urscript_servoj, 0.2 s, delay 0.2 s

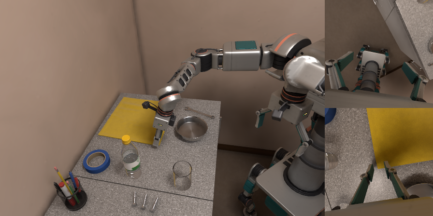R joints 87 43 -82 79 -145 112 45, 681 -397 38, 17 -19 -97, -72 -69 1, 34. L joints 117 10 -88 99 -102 112 -127, 419 -15 211, 0 0 -100, 0 -100 0, 144. Torso joints 280. Camera 991 261 817, -36 -68 -64, -85 52 -7
servoj([1.5181, 0.7543, -1.4381, 1.3766, -2.5392, 1.9464, 0.7777]) # right
rq_move(194) # right
servoj([2.0395, 0.1736, -1.5439, 1.7200, -1.7719, 1.9593, -2.2213]) # left
rq_move(0) # left
set_torso([0.280])

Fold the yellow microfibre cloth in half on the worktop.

servoj([1.5011, 0.7556, -1.4336, 1.3773, -2.5404, 1.9282, 0.7878]) # right
